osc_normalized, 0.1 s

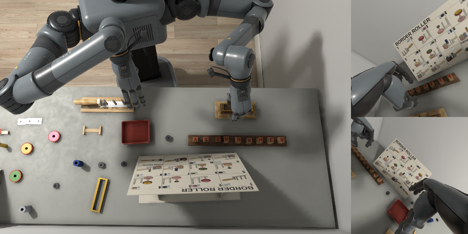R 345 -25 275, 0 0 -100, 100 0 0, 96, tips 17 -13 122, 29 106 123, 6 107 125, -18 107 121. L 494 290 219, 0 1 -100, -100 2 0, 20, tips 17 -19 123, 25 -68 124, 6 -44 74, -13 -41 66. Base. Camera 696 31 1107, -25 6 -97, 25 97 -1

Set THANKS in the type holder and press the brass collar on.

[0.000, 0.000, 0.000, 0.000, 0.000, 0.000, -1.00, 0.000, 0.000, 0.000, 0.000, 0.000, 0.000, 0.000, 0.000, 0.000, 0.000, 0.000, 0.000, 0.032, -0.067, -0.072, 0.004, 0.010, -0.017, 0.72, 0.001, -0.037, -0.008, -0.009, 0.052, -0.012, 0.000, 0.000, -0.014, 0.000, 0.008, -0.004, 0.000, 0.000, 0.000]
